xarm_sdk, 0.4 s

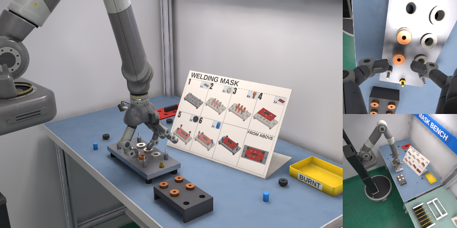R 408 -143 75, 0 0 -100, 100 4 0, 39, tips 0 -33 158, 30 121 160, 0 30 160, -30 122 160. Base. Camera -346 -1154 685, 62 70 -36, 74 -67 -3
arm.set_servo_cartesian([407.7, -143.1, 75.1, -179.9, 0.0, 92.5])
arm.set_gripper_position(219)
arm.move_thumb(0.0, -32.5, 157.8)
arm.move_index(30.3, 121.1, 160.2)
arm.move_middle(0.0, 29.9, 159.9)
arm.move_ring(-30.3, 121.7, 159.7)
base.move(0.0, 0.0, 0.0)

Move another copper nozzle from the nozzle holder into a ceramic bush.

arm.set_servo_cartesian([404.9, -174.2, 106.8, -179.9, 0.0, 99.0])
arm.set_gripper_position(217)
arm.move_thumb(0.0, -32.4, 157.2)
arm.move_index(30.3, 126.1, 156.2)
arm.move_middle(0.0, 30.1, 159.8)
arm.move_ring(-30.3, 125.7, 155.8)
